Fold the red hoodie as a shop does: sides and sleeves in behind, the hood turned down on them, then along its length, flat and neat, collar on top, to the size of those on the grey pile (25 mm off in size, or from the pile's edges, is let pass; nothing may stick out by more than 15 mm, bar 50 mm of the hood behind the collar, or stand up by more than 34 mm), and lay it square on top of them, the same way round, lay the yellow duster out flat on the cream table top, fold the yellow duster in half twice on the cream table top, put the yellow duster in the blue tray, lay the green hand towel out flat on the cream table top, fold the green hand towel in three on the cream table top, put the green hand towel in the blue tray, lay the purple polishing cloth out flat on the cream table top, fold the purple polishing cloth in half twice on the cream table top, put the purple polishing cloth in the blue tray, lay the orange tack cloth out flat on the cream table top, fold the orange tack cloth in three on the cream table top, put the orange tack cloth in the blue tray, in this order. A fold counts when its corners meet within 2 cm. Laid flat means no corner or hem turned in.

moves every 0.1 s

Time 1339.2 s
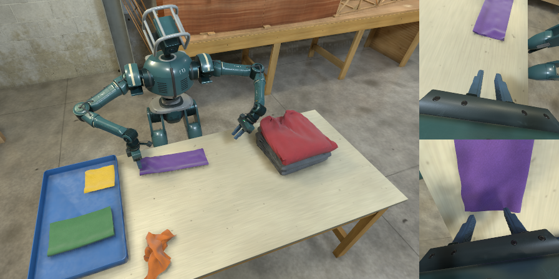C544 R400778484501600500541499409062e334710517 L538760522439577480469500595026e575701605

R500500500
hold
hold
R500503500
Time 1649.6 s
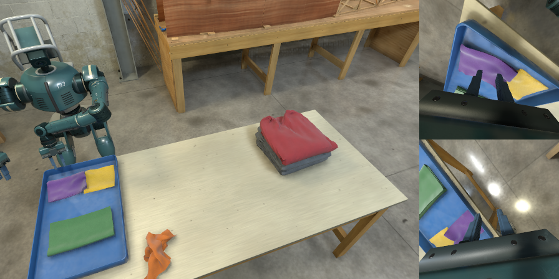C544 R262739428509595471401511507034e190671470 L302763464515592464581509559031e368693494

R483492491495486502500 L478505501497514495500
R484493492496487502500 L479503500497514495500
R490496494498492501500 L487502500498509497500
R497499497499498501500
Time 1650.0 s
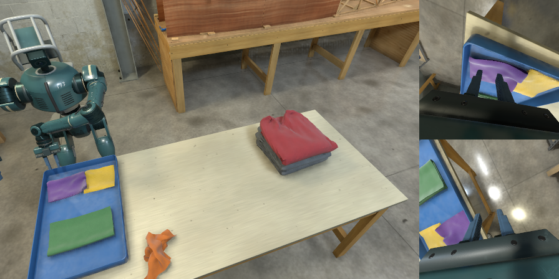C544 R256737424512594468401509491034e183673474 L295764464515590458589506544031e360693492

hold
hold
L499504493503499501479
L498508487506499502500
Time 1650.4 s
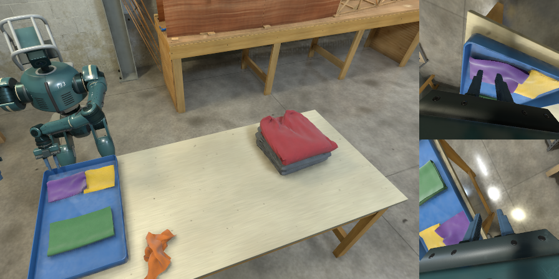C544 R257737425511594467401509491034e183673474 L295765462514591461589506545024e360694492

L497510485506500502500
L497510485506500502500
L497510485506500502500
L498511486506500503500
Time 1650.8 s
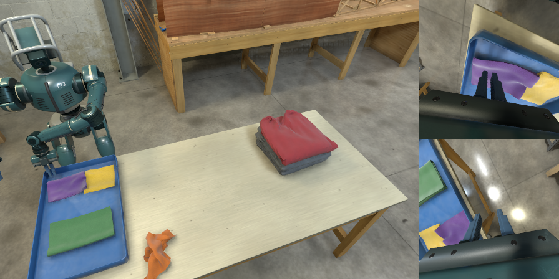C544 R257737424511594467401509491034e183673474 L294770455511595470589504546009e358697492

L499511490505500502500
L500510494504500501500
L500511496503500501500
L501511496503500502500
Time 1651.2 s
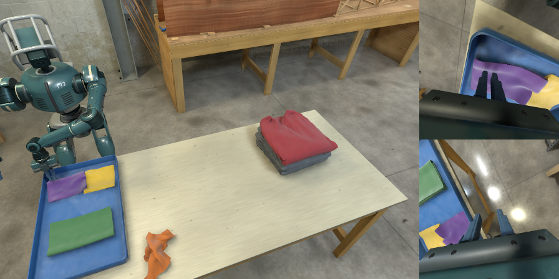C544 R257737425511594467401509491034e183673474 L294775452509597476589503546009e357701492

L501509498
L500507500
L499506500
L499506500
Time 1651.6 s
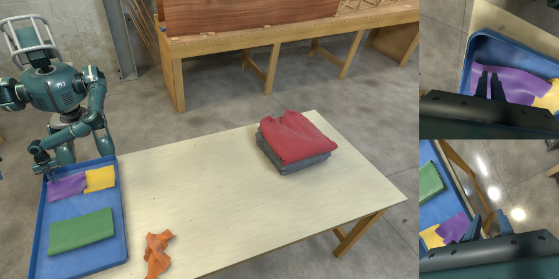C544 R257737425511594467401509491034e183673474 L294778452508597477589504546009e357703492

L500507500
L500507500
L500506501
L500505501
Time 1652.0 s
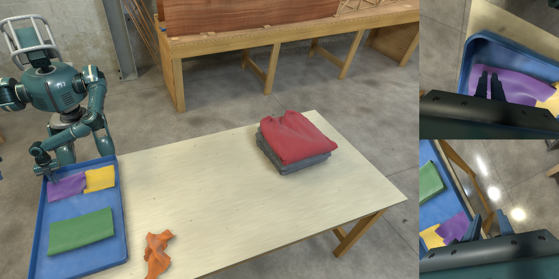C544 R257737424511594467401509491034e183673474 L294781452508597477589504546009e356705492

L500504501
hold
hold
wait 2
L501500499
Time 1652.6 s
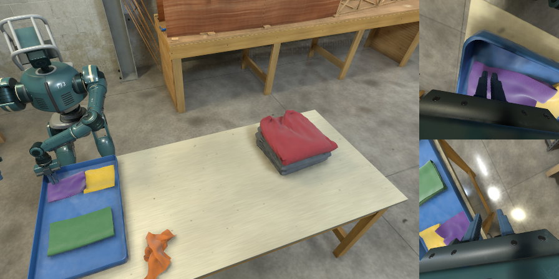C544 R257737424511594467401509491034e183673474 L294782453508597477589504546009e356705492

L501501499
L500502499
L500503500
L500503500
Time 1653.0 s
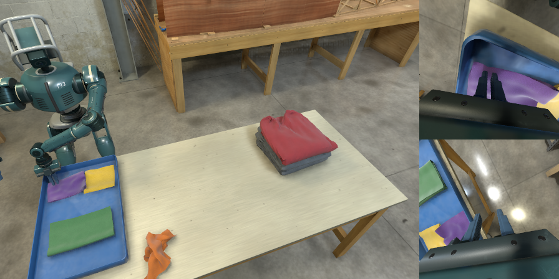C544 R257737424511594467401509491034e183673474 L294782452508597477589504546009e356706492

L500502499
L500502499
R500500500
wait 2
L500495501
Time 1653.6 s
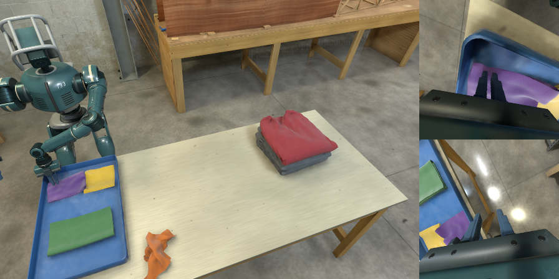C544 R257737425511594467401509491034e183673474 L294782452508597477589504546009e356706492

L500488503
L499484503500501499500
L499483503500501499521
L501484508497500499500
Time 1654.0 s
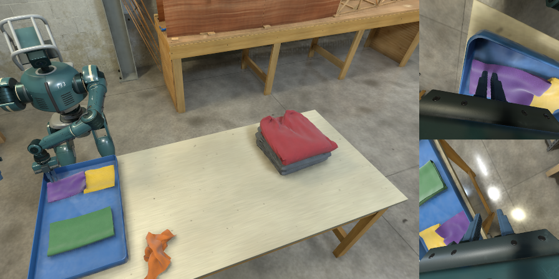C544 R257737425511594467401509491034e183673474 L294777453508597477589503545009e357702492

L505485513493499498500
L507485515491499498500
L508484514491499498500
L507485514492499497500
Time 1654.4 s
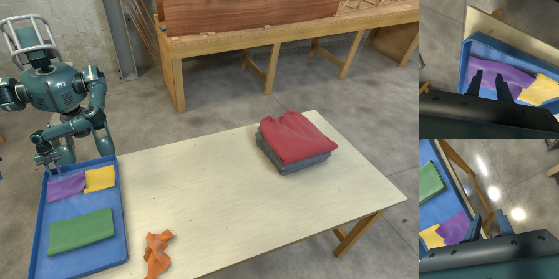C544 R257737425511594467401509491034e183673474 L296769459512593465589506546030e361696492

L506486514492499497500
L506485514491499497500
L507486513492499498500
L505492508495499499500
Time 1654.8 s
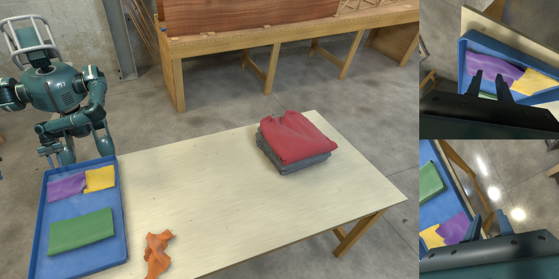C544 R257737425511594467401509491034e183673474 L299763466516587454588509546030e362692493

hold
hold
hold
hold
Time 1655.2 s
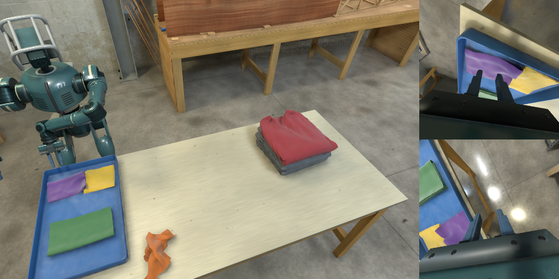C544 R257737425511594467401509491034e183673474 L300762466516586452588509546030e363691493

B500503500
B500506500
B501511500
B501515500
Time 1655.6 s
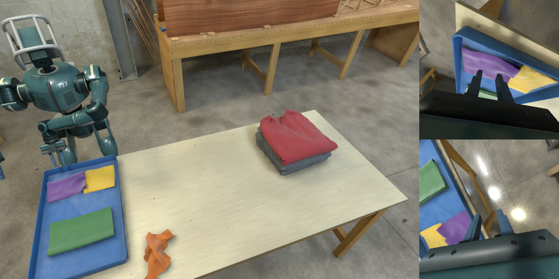C544 R260737425511594467401509491034e186673474 L303762467516586453588509546030e365691493

B501519500
B501522501
B501526501
B501529500
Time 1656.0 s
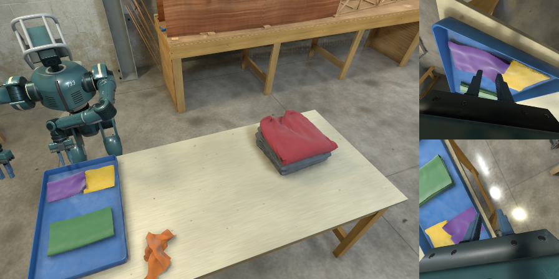C544 R270737428511594467401509491034e195673477 L313762470516586453588509547030e374691496

B502531500
B502533500
B502535500
B501536501
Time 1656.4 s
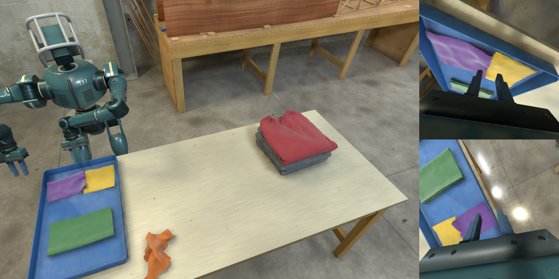C544 R285737433511594467401509491034e210673481 L328762474516586453588509547030e389691500

B501536501
B502537500
B502536500
B502536501
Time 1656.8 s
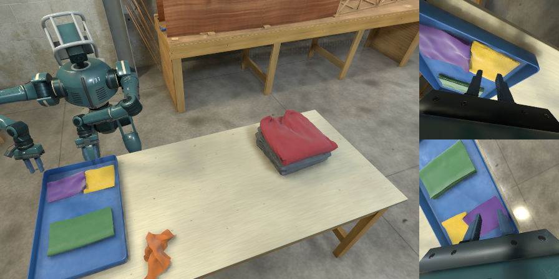C544 R301737437511594467401509491034e225673486 L344762479516587453588509547030e404691505

B502534501
B502532500
B501529500
B501527500
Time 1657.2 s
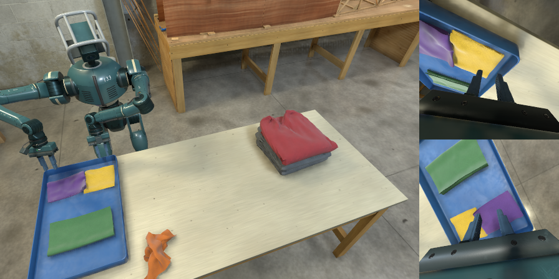C544 R314737441511594467401509491034e239673489 L357762483516587453588509547030e418691509

B501524500
B501520500
B501517500
B501512500
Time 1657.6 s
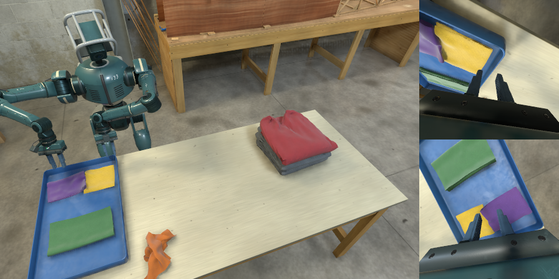C544 R323737444511594467401509491034e249673492 L366762485516586453588509547030e428691512

B500508501
hold
B501502500
B502505500
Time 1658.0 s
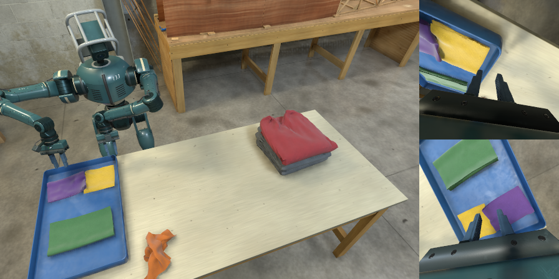C544 R324737444511594467401509491034e251673493 L367762486517586453588509547030e430691513

B504509500
B506514500
B508518500
B509522500
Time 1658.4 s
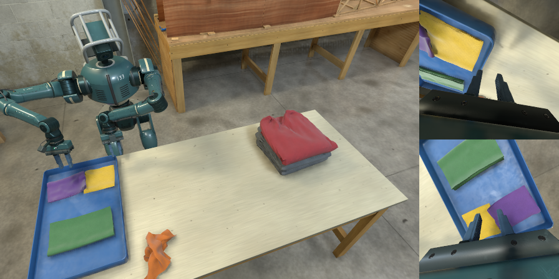C544 R332737443511594467401509491034e257673492 L375762485517586453588509547030e436691512

B511525500
B513529500
B514531500
B514533500
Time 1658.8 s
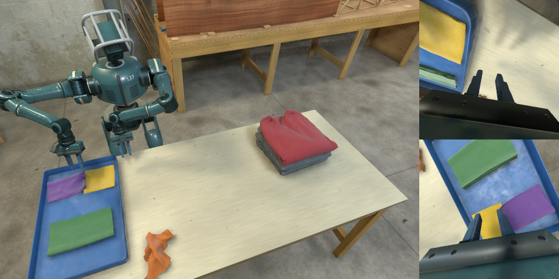C544 R346737442511594467401509491034e270673491 L389762484517587453588509547030e449691511

B515535500
B516536500
B516537500
B516536500
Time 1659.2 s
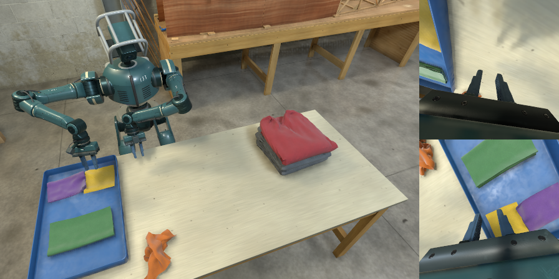C544 R364737441511594467401509491034e288673490 L407762483517587453588509547030e467691510

B515536500
B515536500
B515534500
B514532500
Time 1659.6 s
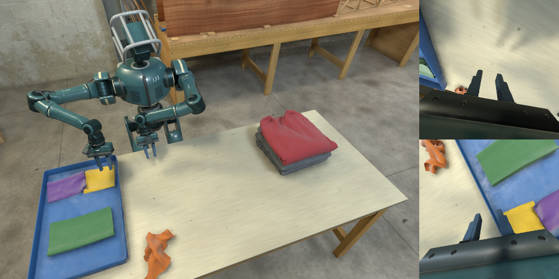C544 R381737440511594467401509491034e305673489 L424762482516587453588509547030e484691509

B513530500
B512527500
B510524500
B509520500
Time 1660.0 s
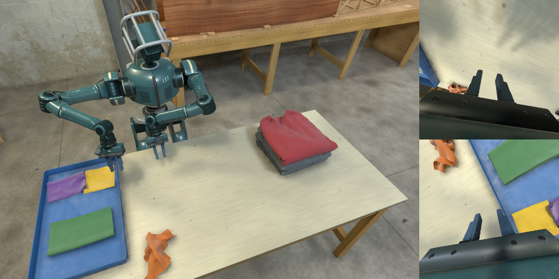C544 R393737439511594467401509491034e318673488 L436762481516587453588509547030e497691508

B507517500
B506513500
B504508500
hold
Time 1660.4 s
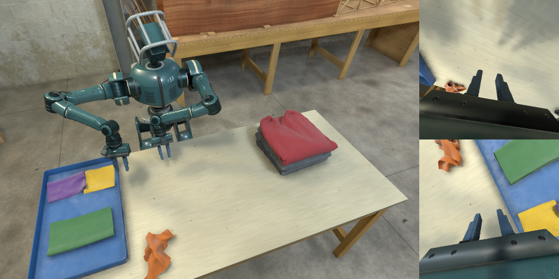C544 R399737438511594467401508491034e325673487 L442762480516587453588509547030e504691507

hold
hold
hold
hold
R508505489496499499515 L512496503501496505500
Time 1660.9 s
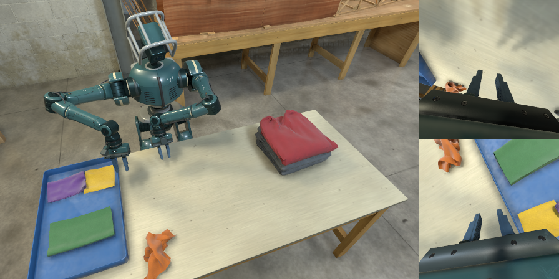C544 R399737438511594467401509491034e325673487 L441762480517586453588509547030e504691507

R516511478492497499500 L524492506502492509500
R520513475491497499500 L529490507503491511500
R519513475491497499500 L527490507503492511500
R518512476491497499500 L528490508502491511500
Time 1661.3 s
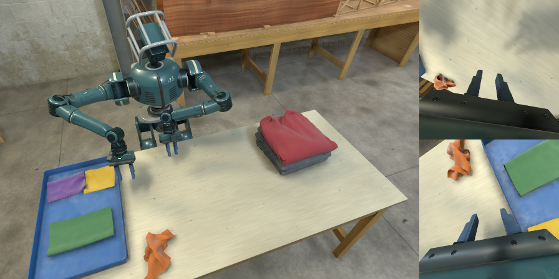C544 R406742428514589457401509485049e332675481 L453758484508590457579520558030e521691514

R519511477490497499500e518503488 L528490508503491511500
R519511477490497498500 L528491508503491510500
R519511477491497498500 L528491507503491510500
R519510476491497499500 L527490506503491510500
